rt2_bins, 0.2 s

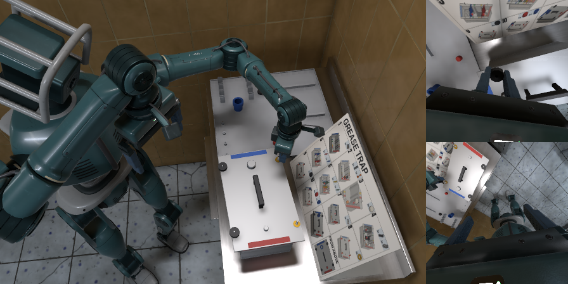R 351 29 562, 0 0 -100, 0 -100 0, 110. L 478 372 188, 0 0 -100, 26 -97 0, 27. Base. Camera 706 -197 1144, -38 42 -83, 80 59 -7

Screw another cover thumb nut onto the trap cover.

0 128 128 128 128 128 128 0 124 127 126 128 128 128 255 128 128 128
